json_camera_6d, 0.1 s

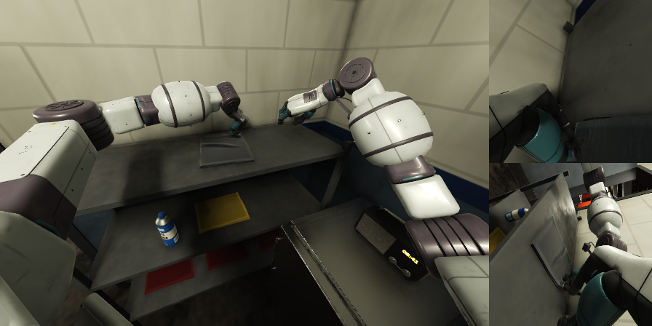R 178 -167 655, -13 24 96, -99 -1 -13, 23, tips 21 28 153, 22 88 155, 9 54 93. L -54 -154 855, -33 62 71, -60 45 -66, 0, tips 21 -43 153, 24 -74 155, 9 -54 93. Head 25 33. Camera 1562, 0 -84 -54
{"right": {"position": [0.178, -0.167, 0.655], "rotation": [0.026, 0.970, -0.243, -0.992, -0.006, -0.129], "gripper": 0.023, "thumb": [0.021, 0.028, 0.153], "index": [0.022, 0.088, 0.155], "middle": [0.009, 0.054, 0.093]}, "left": {"position": [-0.054, -0.154, 0.855], "rotation": [0.732, 0.643, -0.223, -0.597, 0.449, -0.665], "gripper": 0.000, "thumb": [0.021, -0.043, 0.153], "index": [0.024, -0.074, 0.155], "middle": [0.009, -0.054, 0.093]}, "head": [0.436, 0.576]}

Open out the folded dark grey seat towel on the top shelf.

{"right": {"position": [0.178, -0.167, 0.655], "rotation": [0.026, 0.970, -0.243, -0.992, -0.006, -0.129], "gripper": 0.022, "thumb": [0.022, 0.028, 0.154], "index": [0.022, 0.087, 0.155], "middle": [0.009, 0.054, 0.093]}, "left": {"position": [-0.055, -0.153, 0.855], "rotation": [0.733, 0.643, -0.223, -0.596, 0.449, -0.665], "gripper": 0.000, "thumb": [0.021, -0.048, 0.153], "index": [0.024, -0.068, 0.155], "middle": [0.008, -0.054, 0.093]}, "head": [0.435, 0.576]}
